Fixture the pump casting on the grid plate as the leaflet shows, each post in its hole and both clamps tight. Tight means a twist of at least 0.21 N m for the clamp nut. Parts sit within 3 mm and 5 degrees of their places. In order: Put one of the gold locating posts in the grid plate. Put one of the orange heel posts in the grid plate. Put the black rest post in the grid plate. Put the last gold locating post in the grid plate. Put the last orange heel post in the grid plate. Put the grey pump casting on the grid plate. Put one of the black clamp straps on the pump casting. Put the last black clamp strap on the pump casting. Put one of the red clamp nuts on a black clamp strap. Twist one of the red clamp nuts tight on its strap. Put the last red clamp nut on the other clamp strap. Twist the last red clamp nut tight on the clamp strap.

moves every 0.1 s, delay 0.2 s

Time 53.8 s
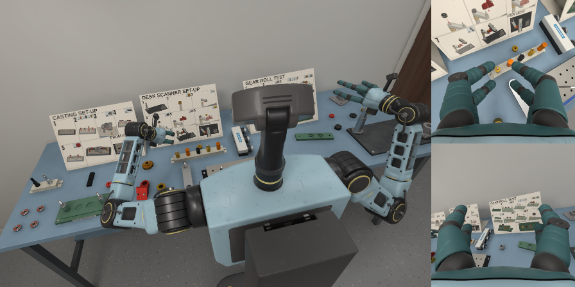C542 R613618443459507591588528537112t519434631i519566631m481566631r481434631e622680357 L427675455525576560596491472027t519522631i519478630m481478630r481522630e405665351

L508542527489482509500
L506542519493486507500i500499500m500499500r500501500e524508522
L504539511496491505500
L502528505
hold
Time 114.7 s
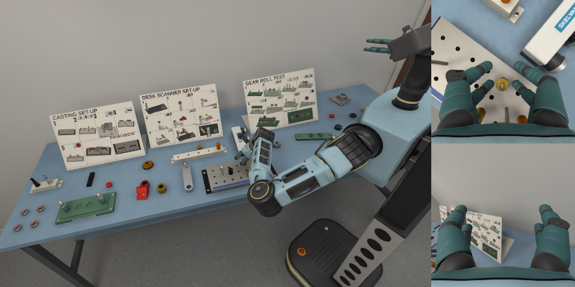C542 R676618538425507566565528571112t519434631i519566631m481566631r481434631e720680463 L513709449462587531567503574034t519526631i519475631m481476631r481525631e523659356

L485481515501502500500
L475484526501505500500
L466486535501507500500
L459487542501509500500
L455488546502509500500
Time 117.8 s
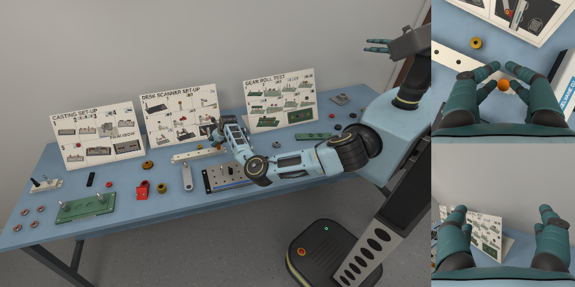C542 R676618538425507566565528571112t519434631i519566631m481566631r481434631e720680463 L481707480470586541581500558005t519510631i519489631m481482631r481519631e523661385

Lt500499500i500501500m500501500r500498500
Lt500497498i500506497m500506498r500493498
Lt500493496i500512494m500512496r500487496
L500499498t500489494i500517491m500518493r500482493
L500498498t500496497i500507496m500508497r500492497
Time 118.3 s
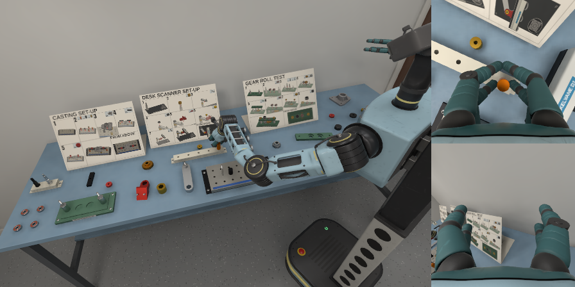C542 R676618538425507566565528571112t519434631i519566631m481566631r481434631e720680463 L481707480470586541581500558000t519505631i519493631m481483631r481518631e523661385

L500495498t500499500i500503499m500504499r500497499
L500487499t500499500i500502499e500500501
L500477499m500504499
L501470499
L500467498
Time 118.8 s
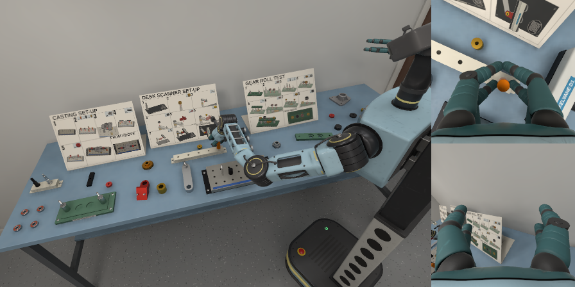C542 R676618538425507566565528571112t519434631i519566631m481566631r481434631e720680463 L481705480470586541581500558000t519506631i519493631m481483631r481518631e523660385

L499471490500498500500
L498478481500496500500
L495484466500490500500
L493489455500483499500
L491492445500477499500
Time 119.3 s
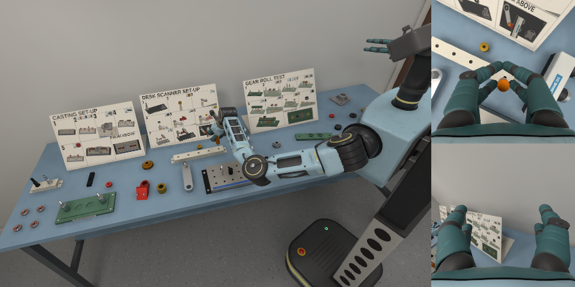C542 R676618538425507566565528571112t519434631i519566631m481566631r481434631e720680463 L481695478469586541580500559000t519506631i519492631m481483631r481518631e522658383

L491495440500474499500
L490496438500472500500
L490497437499471500500t500498499
L490498438499471500500
L491500439499472499500
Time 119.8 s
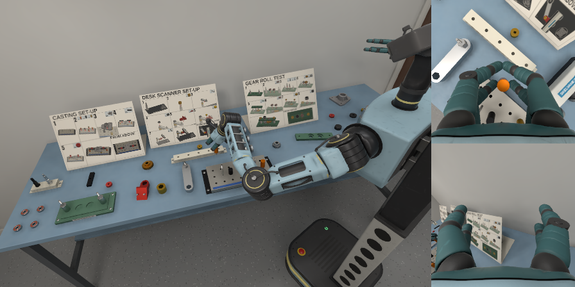C542 R676618538425507566565528571112t519434631i519566631m481566631r481434631e720680463 L478691458460586532561499579000t519506631i519492631m481483631r481518631e520656367

L492502445500475500500
L493505453500479500500
L495511466499485500500
L497518478499491500500
L499524488499495500500
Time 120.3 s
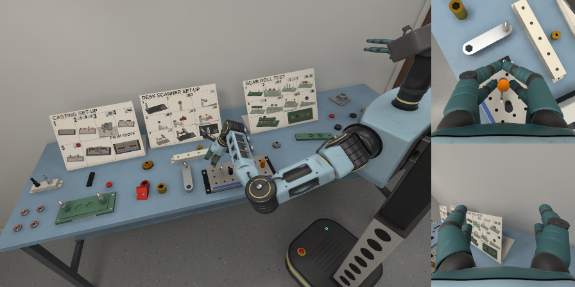C542 R676618538425507566565528571112t519434631i519566631m481566631r481434631e720680463 L475692435451586516530499595000t519505631i519492631m481483631r481518631e520649352

L499526494
L500521497
hold
hold
hold
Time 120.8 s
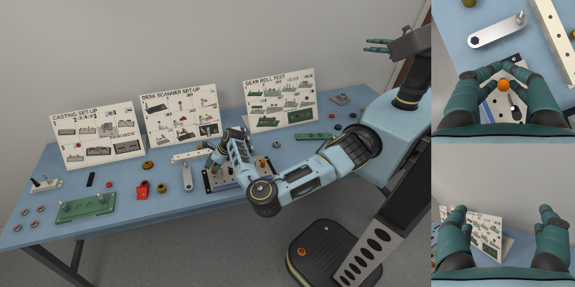C542 R676618538425507566565528571112t519434631i519566631m481566631r481434631e720680463 L474700430450586511522500598000t519505631i519492631m481483631r481518631e521650350

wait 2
L500500499500500498500
L500501499
L500503499501500498500
L500506499
L500508499500500499500
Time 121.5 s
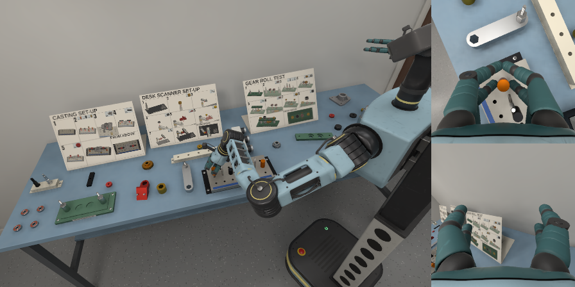C542 R676618538425507566565528571112t519434631i519566631m481566631r481434631e720680463 L474702430451586511521500598000t519505631i519492631m481483631r481518631e521650350

L500510499
L500511499
L501511499
hold
L501504499
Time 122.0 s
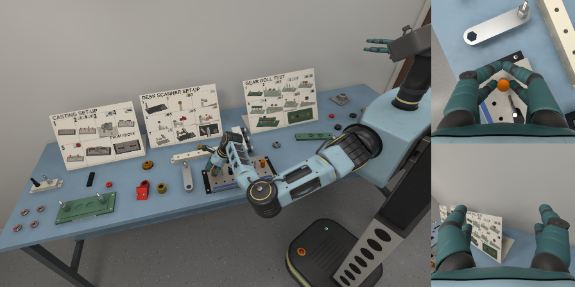C542 R676618538425507566565528571112t519434631i519566631m481566631r481434631e720680463 L474705430452587511521500598000t519505631i519492631m481483631r481518631e521651350

Lt500498499i500504498
hold
hold
R502511507498501499500t500512500i500488500m500488500r500512500 L500499499t500500499i500501499m500503499r500497499
R504523516495501498500 Lt500508500i500493500m500499499r500501499
R507534524488503496500t500511499i500489499m500489499r500511499 L500498500t500517501i500485501m500494500r500506500
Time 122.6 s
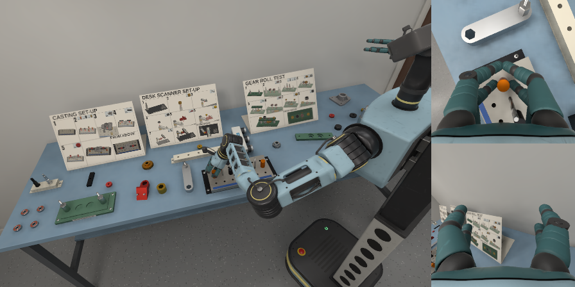C542 R676618538425507566565528571112t519434631i519566631m481566631r481434631e720680463 L474707430452587511522499598000t519506631i519493630m481483631r481518631e522652350

R508539529482506494500t500510499i500490499m500490499r500510499 Lt500517501i500484501m500492500r500507500
R508541530477508493500t500512500i500489500m500489500r500511500 L501498500
R508540529475510492500t500513500i500488500m500488500r500512500 L501496499t500505500
R508539528474512491500t500513500i500488500m500488500r500512500 L501487499
R507538527475513491500t500505500i500489500m500489500r500511500 L500478498
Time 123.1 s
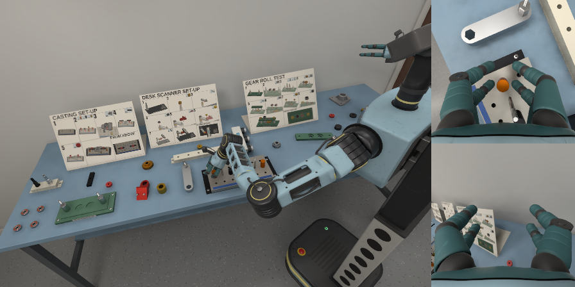C542 R677629546428519567569533564083t519451631i519550631m481550631r481450631e723678463 L474707430452587511522500598027t519522631i519479631m481477631r481523631e522652350

R507538527476515490500t500504500i500495500m500495500r500505500 L501472497
R507538527476516490500t500501500i500499500m500499500r500501500 L501472494
R507538527477517490500t500507499i500492499m500492499r500508499 L503476484500499500500
R506539526478517490500t500501500i500499500m500499500r500501500 L504481472
R505539525480518489500t500506500i500490499m500490499r500510499 L506485456500497499500
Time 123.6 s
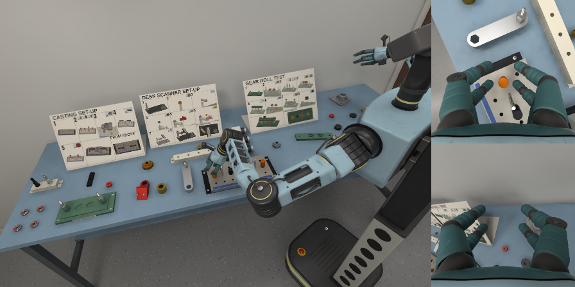C542 R680646558445552565583542537056t519465631i519536631m481536631r481464631e729668468 L474699429452587511522499598033t519525631i519475631m481475631r481525631e521649349

R505540523481519489500t500498500i500501500m500501500r500499500 L508488444500496499500
R505540522482521488500t500498500 L509490435499495498500
R505542521483521488500 L510491431499495498500
R504543520485522488500 L510492429499494498500
R504544519486522487500 L510492430499494497500
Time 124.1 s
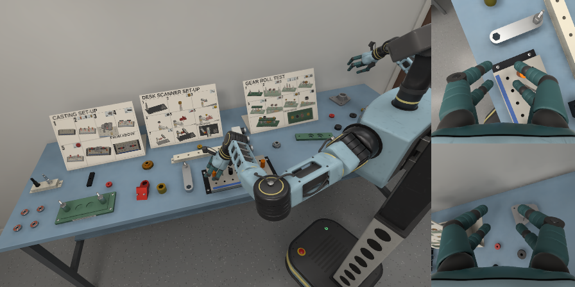C542 R681663568469576557594535505048t519467631i519532631m481532631r481468631e732655477 L477693413451587510518499598033t519525631i519475631m481475631r481525631e524629336

R507544517487523486500e479393534 L509493434
R510544515489524486500 L508494442500496498500
R507547513491524486500 L506496459
R500551511492521487500 L503498476
R496551507494515490500
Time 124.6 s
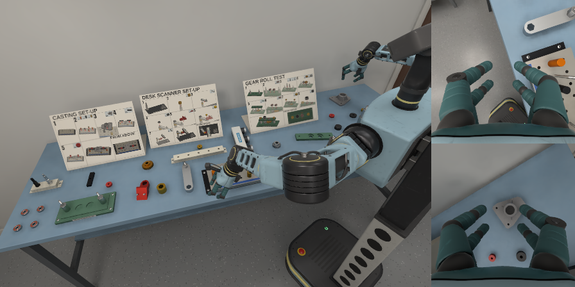C542 R684681576500589546595515472051t519466631i519534631m481534631r481466631e728623489 L481691388453588506512500599033t519525631i519475631m481475631r481525631e538601328

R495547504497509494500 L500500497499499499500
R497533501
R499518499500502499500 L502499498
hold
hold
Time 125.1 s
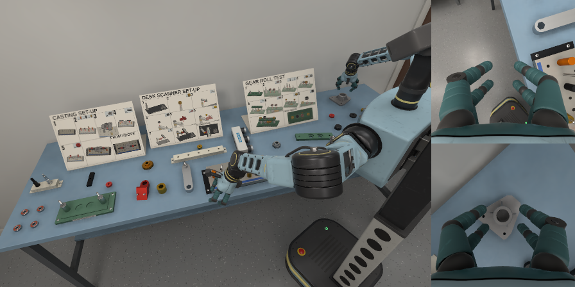C542 R684699579520591537588500453051t519466631i519534631m481534631r481466631e708613500 L482690383453588505510500599033t519525631i519475631m481475631r481525631e542597327

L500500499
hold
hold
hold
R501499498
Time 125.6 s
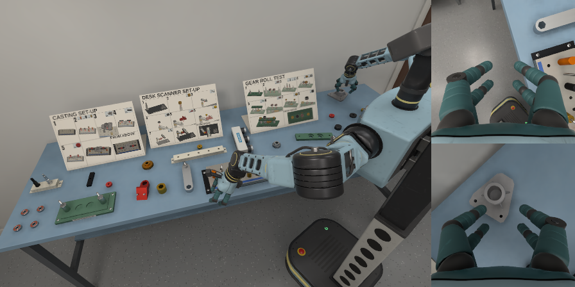C542 R684701579520591537588500452051t519466631i519534631m481534631r481466631e707613501 L482690382454588505510500599033t519525631i519475631m481475631r481525631e542597327

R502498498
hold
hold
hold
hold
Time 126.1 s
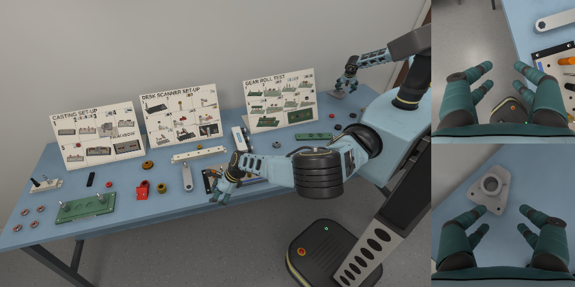C542 R684701579520591537588500452051t519466631i519534631m481534631r481466631e708613501 L482690383454588505510500599033t519525631i519475631m481475631r481525631e542597327

B503497500
B512488500
B523477500
R501504504 B530471500
B529471500
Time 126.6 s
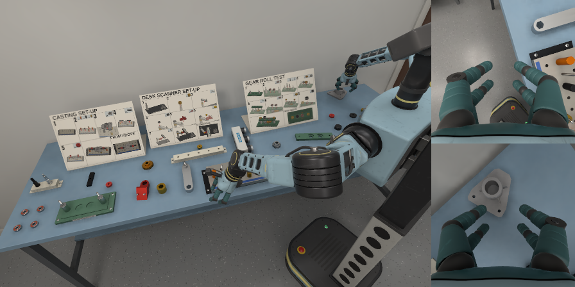C542 R685699582521590538588500452051t519466631i519534631m481534631r481466631e708613504 L483690385454588505510499599033t519525631i519475631m481475631r481525631e542597330

B521479500
B510490500
hold
hold
hold
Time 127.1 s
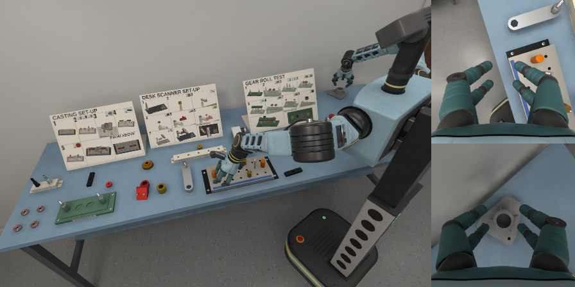C542 R688702600520591537588500452051t519466631i519534631m481534631r481466631e711613520 L486690403453588504510501599033t519525631i519475631m481475631r481525631e545597346

hold
hold
hold
hold
hold
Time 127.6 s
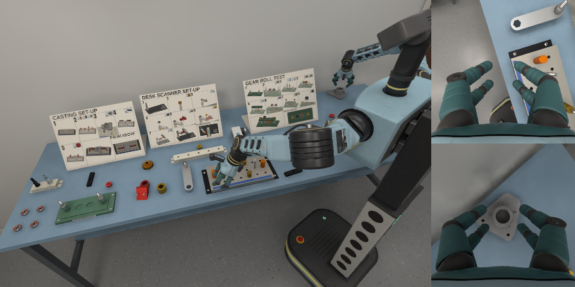C542 R687701598521591537588500452051t519466631i519534631m481534631r481466631e710613520 L485690402454588505510500599033t519525631i519475631m481475631r481525631e545597346

hold
hold
hold
hold
R501500499
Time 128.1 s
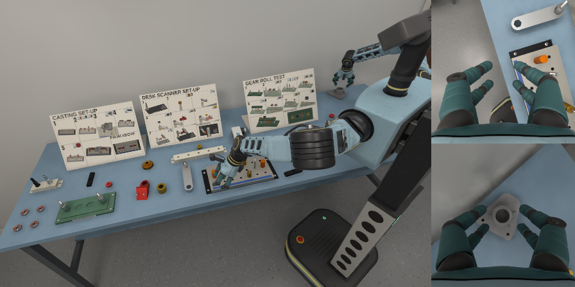C542 R687701597520591537588500452051t519466631i519534631m481534631r481466631e710613520 L485690401454588505510500599033t519525631i519475631m481475631r481525631e545597346

R501503498500497500500
R501508499500493500500
R501511499500490500500
R501514500500489500500
R501520500500490500500
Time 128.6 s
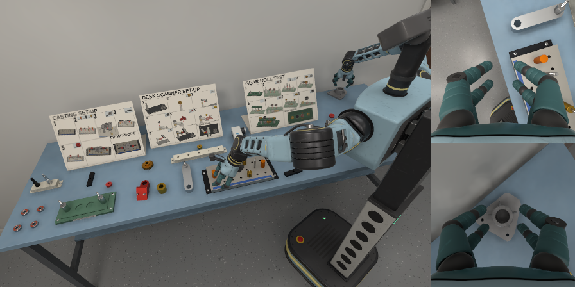C542 R687702598519591538589500454051t519466631i519534631m481534631r481466631e711614520 L485690401454588505510500599033t519525631i519475631m481475631r481525631e545597346

R501527499500491501500
R501527499
R500524499
R500515499501498500500
hold
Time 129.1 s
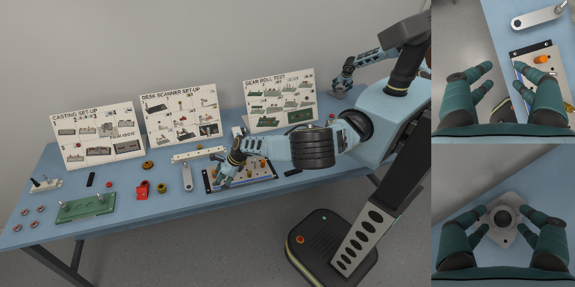C542 R687711598514591539594500467051t519466631i519534631m481534631r481466631e710617521 L485690401454588505510500599033t519525631i519475631m481475631r481525631e545597346

hold
hold
hold
R501501499t500505500i500495500m500495500r500505500
R501502499
Rt500505500i500495500m500495500r500505500
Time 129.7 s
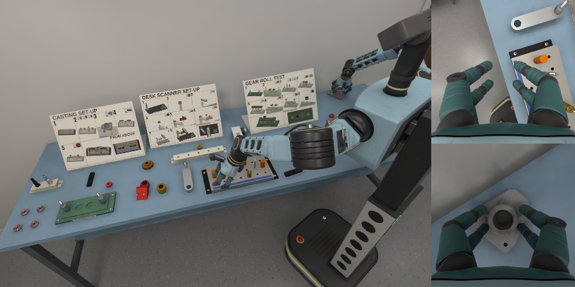C542 R687714598514590540595500468051t519466631i519534631m481534631r481466631e709618522 L485690401454588505510500599033t519525631i519475631m481475631r481525631e545597346

Rt500505500i500495500m500495500r500505500
Rt500505500i500495500m500495500r500505500
Rt500502500i500495500m500495500r500505500
Ri500499500m500499500r500501500
Rt500506499i500492498m500491498r500509498
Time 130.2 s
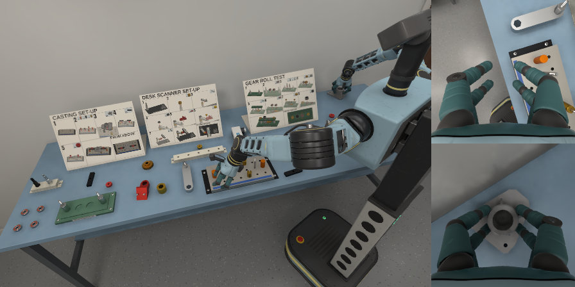C542 R687715598514590540595500468037t519473631i519527631m481527631r481473631e709619522 L485690401454588505510500599033t519525631i519475631m481475631r481525631e545597346

Rt500511497i500483495m500483495r500517495
Rt500515496i500478493m500478493r500522493
Rm500480493
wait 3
R500498499e496496501
R500495499e495493501
R500488498
R501479497
R502470493501500501500
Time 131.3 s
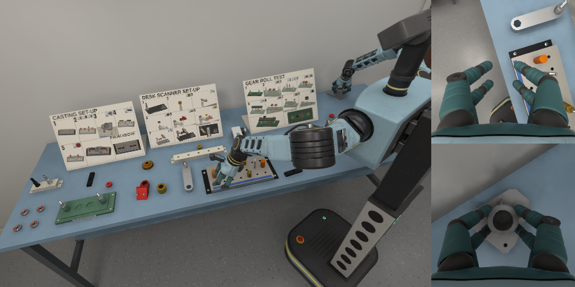C542 R687714598514591540595500468033t519475631i519525631m481525631r481474631e708618522 L485690402453588505510500599033t519525631i519475631m481475631r481525631e545597346

R504463487502500501500
R506459480503500502500
R508458473504499502500
R509459465504499502500e542489463
R509460459504498503500e534477460
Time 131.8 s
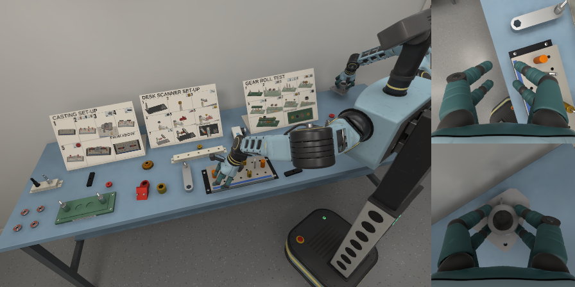C542 R688704595513590542595502468033t519475631i519525631m481524630r481475631e715613517 L485690402454588505510500599033t519525631i519475631m481475631r481525631e545597346

R510461454504499503500e522460457
R513461451503499504500e513450454
R515464451
R516468456
R512477468500501502500
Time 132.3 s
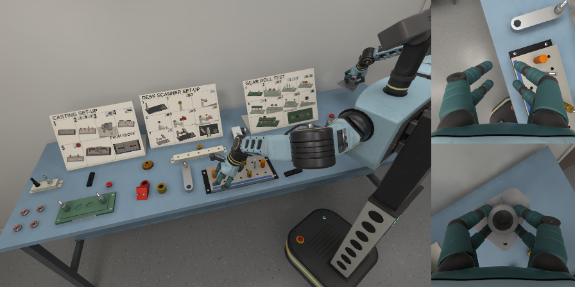C542 R693687579507587548595508471033t519475631i519525631m481524630r481475631e728602502 L485690401454588505510500599033t519525631i519475631m481475631r481525631e545597346

hold
hold
hold
R501498498
hold
